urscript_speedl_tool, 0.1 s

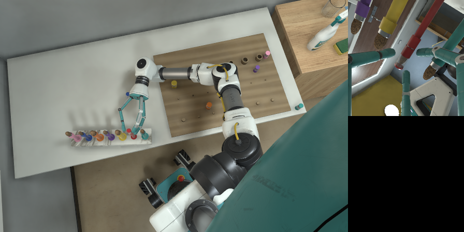R -182 1058 219, -19 3 -98, 98 1 -19, 43, tips 0 -28 199, 24 14 200, -24 14 199. Base. Camera 1212, 0 97 26, 100 0 0

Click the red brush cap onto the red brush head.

speedl(in_tool([0.000, -0.006, -0.049, 0.00, 0.00, 0.00]), a=5)
rq_move(192)
set_thumb([0.000, 0.000, 0.000])
set_index([0.000, 0.000, 0.000])
set_middle([0.000, 0.000, 0.000])
set_base([0.000, 0.000, 0.00])
